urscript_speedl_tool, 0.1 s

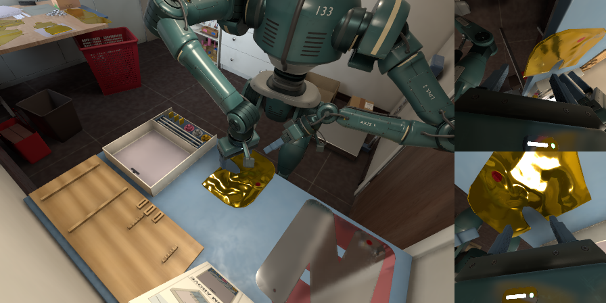R 70 537 453, 2 98 18, -88 10 -46, 76. L 205 550 529, -66 75 -5, -52 -50 -69, 85. Base. Camera 1371, 6 74 67, 100 -8 0

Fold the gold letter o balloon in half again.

speedl(in_tool([0.074, -0.041, -0.016, 0.39, -0.38, 1.35]), a=5) # right
rq_move(150) # right
speedl(in_tool([0.000, 0.000, 0.000, 0.00, 0.00, 0.00]), a=5) # left
rq_move(57) # left
set_base([0.000, 0.000, 0.00])
